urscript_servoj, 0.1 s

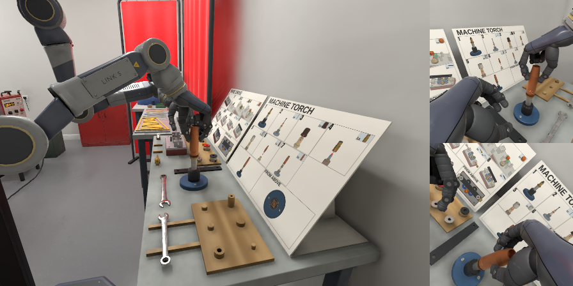R joints 0 23 -27 97 4 -81 11, 511 -39 158, 0 0 -100, 95 30 0, 19, tips 15 29 124, 24 63 125, 6 63 125, -10 41 57, -21 41 52. L joints 16 13 0 88 59 -83 -27, 479 111 151, -12 -66 -74, -90 39 -20, 25, tips 15 -27 124, 23 -67 126, 6 -67 126, -10 -40 66, -21 -40 59. Torso joints 754. Base. Camera 432 -605 328, 23 92 -32, 97 -23 4
servoj([0.0043, 0.4059, -0.4677, 1.6865, 0.0642, -1.4054, 0.1992]) # right
rq_move(204) # right
set_thumb([0.015, 0.029, 0.124]) # right
set_index([0.024, 0.063, 0.125]) # right
set_middle([0.006, 0.063, 0.125]) # right
set_ring([-0.010, 0.041, 0.057]) # right
set_little([-0.021, 0.041, 0.052]) # right
servoj([0.2757, 0.2275, -0.0071, 1.5374, 1.0323, -1.4418, -0.4660]) # left
rq_move(188) # left
set_thumb([0.015, -0.027, 0.124]) # left
set_index([0.023, -0.067, 0.126]) # left
set_middle([0.006, -0.067, 0.126]) # left
set_ring([-0.010, -0.040, 0.066]) # left
set_little([-0.021, -0.040, 0.059]) # left
set_torso([0.754])
set_base([0.000, 0.000, 0.0000])

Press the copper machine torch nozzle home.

servoj([-0.0046, 0.4103, -0.4756, 1.6829, 0.0445, -1.4142, 0.2059]) # right
rq_move(244) # right
set_thumb([0.016, 0.044, 0.120]) # right
set_index([0.023, 0.056, 0.123]) # right
set_middle([0.006, 0.055, 0.122]) # right
set_ring([-0.011, 0.041, 0.057]) # right
set_little([-0.021, 0.041, 0.051]) # right
set_thumb([0.014, -0.026, 0.124]) # left
set_base([0.000, 0.000, -0.0001])
